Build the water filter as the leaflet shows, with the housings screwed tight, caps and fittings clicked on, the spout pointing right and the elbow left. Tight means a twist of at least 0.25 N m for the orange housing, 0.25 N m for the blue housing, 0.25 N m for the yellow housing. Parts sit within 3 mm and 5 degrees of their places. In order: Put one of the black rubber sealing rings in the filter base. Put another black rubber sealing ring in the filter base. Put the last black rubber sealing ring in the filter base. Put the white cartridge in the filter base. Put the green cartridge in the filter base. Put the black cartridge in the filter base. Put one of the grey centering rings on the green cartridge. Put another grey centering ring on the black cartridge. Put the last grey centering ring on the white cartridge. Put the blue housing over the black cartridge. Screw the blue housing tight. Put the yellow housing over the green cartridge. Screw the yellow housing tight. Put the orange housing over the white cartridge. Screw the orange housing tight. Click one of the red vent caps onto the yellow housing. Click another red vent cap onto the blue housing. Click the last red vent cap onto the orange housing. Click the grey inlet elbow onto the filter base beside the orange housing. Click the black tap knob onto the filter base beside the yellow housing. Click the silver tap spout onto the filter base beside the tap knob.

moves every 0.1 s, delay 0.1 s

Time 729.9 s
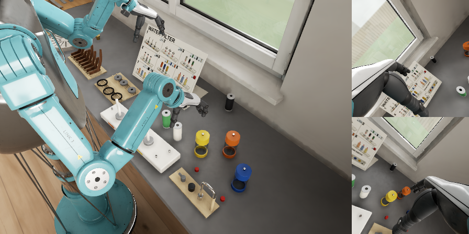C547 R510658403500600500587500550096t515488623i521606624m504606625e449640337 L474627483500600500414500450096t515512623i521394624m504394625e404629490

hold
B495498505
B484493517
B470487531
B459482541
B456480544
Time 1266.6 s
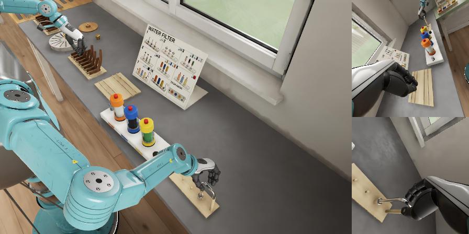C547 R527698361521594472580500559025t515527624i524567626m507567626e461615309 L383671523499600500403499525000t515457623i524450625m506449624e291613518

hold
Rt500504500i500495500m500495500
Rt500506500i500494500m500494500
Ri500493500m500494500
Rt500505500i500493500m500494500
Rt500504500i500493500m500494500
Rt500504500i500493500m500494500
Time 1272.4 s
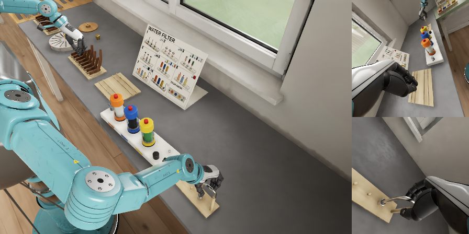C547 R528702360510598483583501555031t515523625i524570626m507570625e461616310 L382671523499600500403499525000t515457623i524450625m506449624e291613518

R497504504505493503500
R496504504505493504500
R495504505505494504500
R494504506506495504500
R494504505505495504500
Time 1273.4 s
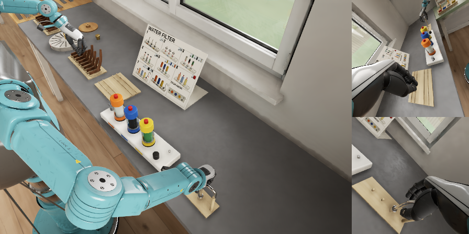C547 R524706364500600499571500571031t515523625i524570626m507570625e461617310 L383671523499600500403499525000t515457623i524450625m506449624e291613518

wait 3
Rt500506500i500494500m500495500
hold
Rt500506500i500494500m500494500
Rt500505500i500493500m500494500
Rt499505500i500494500m500494500
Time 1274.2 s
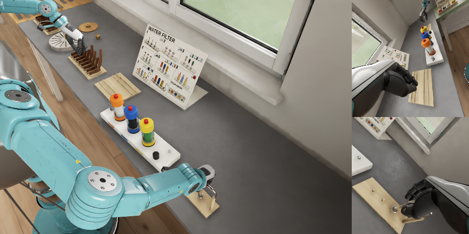C547 R524706365500600500571500571021t516529625i524564626m507565626e461617310 L382671523499600500403499525000t515457623i524450625m506449624e291613518

Rt499505500i500493500m500494500
Rt500505500i500493500m500494500
Rt500505500i500493500m500494500
Rt500506499i500494499m500494499
Rt500502499i499497499m500499499
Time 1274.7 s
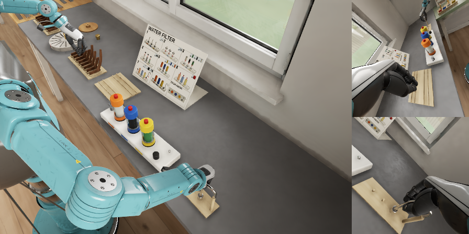C547 R524706365500600500571500571004t515536625i524554626m507556626e461617310 L382671523499600500403499525000t515457623i524450625m506449624e291613518

Rt501507497i499496498m500497498
Rt501513496i498494498m499494497
Rt502514495i498493497m499493497
Rt501511497i498495498m499495498
Rm500494497
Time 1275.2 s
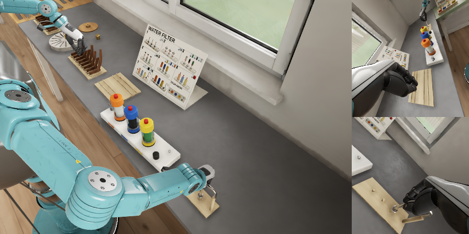C547 R524706365500600500571500571000t515538624i524551625m506555625e461617310 L383671523499600500403499525000t515457623i524450625m506449624e291613518

Rt501509497
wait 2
R499499500
R499498500
R500497500
R500496500
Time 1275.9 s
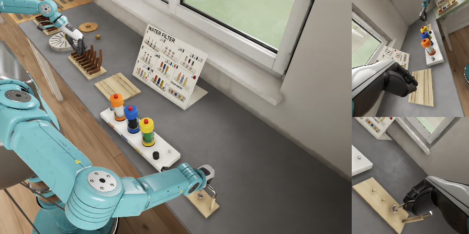C547 R523705364500600500571500571000t515538624i524551625m507555625e461617310 L383671523499600500403499525000t515457623i524450625m506449624e291613518

R500496500
R500496501
hold
Rt501511496
Rt501512496i499495498m499493496
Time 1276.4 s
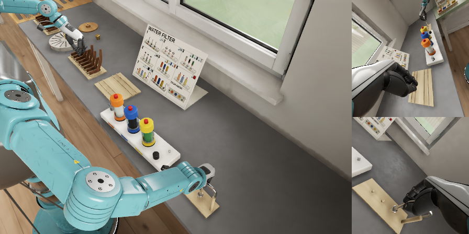C547 R524704365500600500571500571000t515538624i524551625m507555625e461616309 L383671523499600500403499525000t515457623i524450625m506449624e291613518

Rt501514495i499494498m499492496
hold
Rt501514495i498494498m500491496
hold
hold
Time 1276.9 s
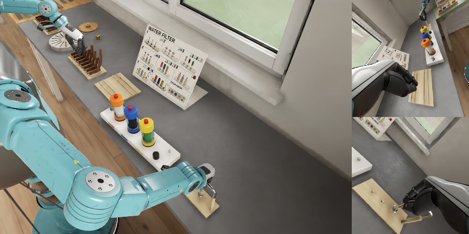C547 R524704365500600500571500571000t515539624i524550625m506555625e461616309 L383671523499600500403499525000t515457623i524450625m506449624e291613518

R500493500
R500486500
R499480501
R498476503
R497476505
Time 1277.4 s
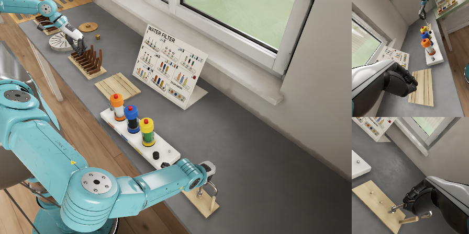C547 R524699365500600500571500571000t515539624i524551625m507555626e459614308 L383671523499600500403499525000t515457623i524450625m506449624e291613518

R495477509500499500500
R491483514
R488488518500499500500
R487494521500498501500
R487497522
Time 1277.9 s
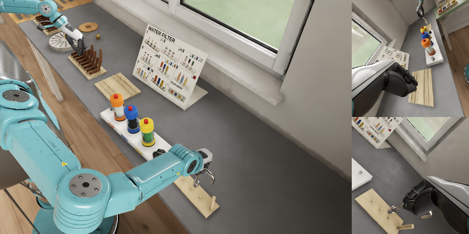C547 R520689370500600500570500572000t515539624i524551625m507555626e457611305 L382671523499600500403499525000t515457623i524450625m506449624e291613518

R486499523500498500500
R486500523
R486501523500498500500
R486501523500498500500
R486500522500498500500
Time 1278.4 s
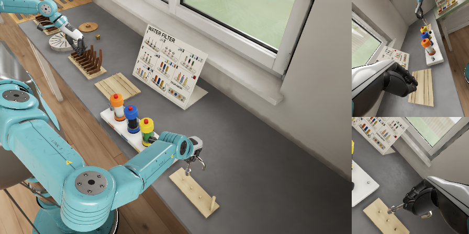C547 R513688382500600500567500574000t515539624i524551625m507555626e460613308 L382671523499600500403499525000t515457623i524450625m506449624e291613518

R486500522
R486501522500498500500
R486502522
R486501522500498500500
R486500522
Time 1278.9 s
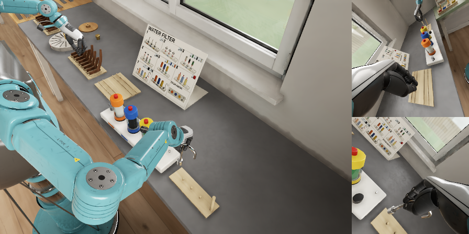C547 R505689394500600499565500576000t515539624i524551625m507555626e463616312 L383671523499600500403499525000t515457623i524450625m506449624e291613518

R486500522500498500500e509503513
R486501522
R486501523500498500500t500513495m498490494
R486504521
R488506519
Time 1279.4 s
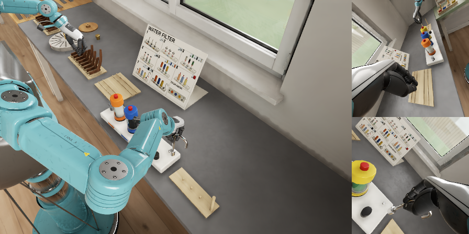C547 R499689405500600499563500578000t515539624i524551625m507555626e467619319 L383671523499600500403499525000t515457623i524450625m506449624e291613518

R491508515t502514495i498493497m500493497
R493508511
R495507507
hold
hold
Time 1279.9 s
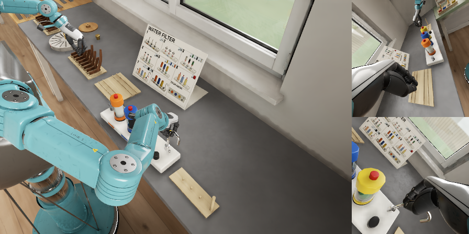C547 R493693413500600499562500578000t516542623i523548624m505555626e470623325 L383671523499600500403499525000t515457623i524450625m506449624e291613518

hold
hold
hold
R500500500500498498500
R500501500500496497500
R499502499500494496500
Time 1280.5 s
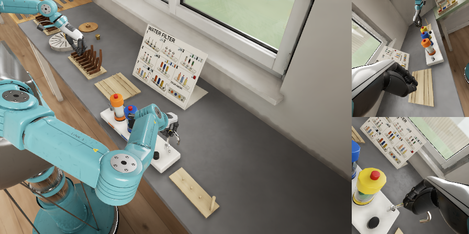C547 R493693413501600499562500579000t516542623i523548624m505555626e470623325 L383671523499600500403499525000t515457623i524450625m506449624e291613518

R499502499500493495500
R499502499500493495500
R499503499500493495500
R499503500501494495500
R499502500501494496500
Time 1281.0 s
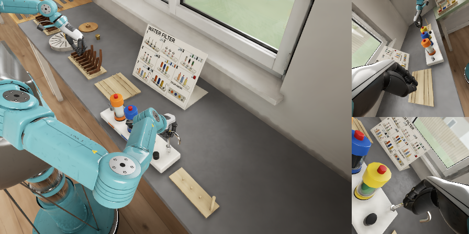C547 R493695413511599500550494586000t516542623i523548624m505555626e469623323 L383671523499600499403499525000t515457623i524450625m506449624e291613518

R499501499500496497500
R500501499500497498500
hold
R500500500
hold
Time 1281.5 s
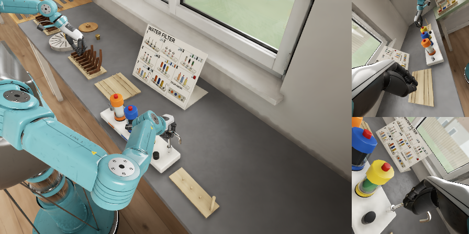C547 R493695413515599502545492589000t516542623i523548624m505555626e469623322 L383671523499600500403499525000t515457623i524450625m506449624e291613518

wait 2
R500501500500501499500
R499502500
R499502500
R500502500
R500503500
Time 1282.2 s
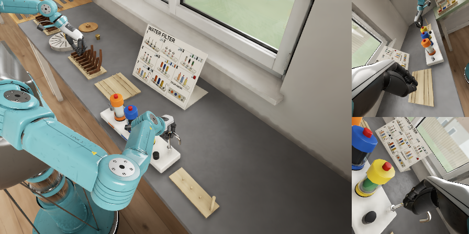C547 R493696413516599502546491588000t516542623i523548624m505555626e468624322 L382671523499600500403499525000t515457623i524450625m506449624e291613518

hold
R500502500
R500503500
R499503500
R500502500
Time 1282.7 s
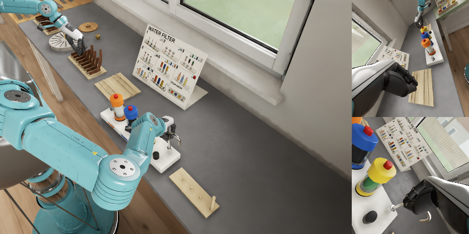C547 R493697413515599502546491589000t516542623i523548624m505555626e468624323 L383671523499600500403499525000t515457623i524450625m506449624e291613518

R500502500
R500502500
R500502500
R500502500
R500503500
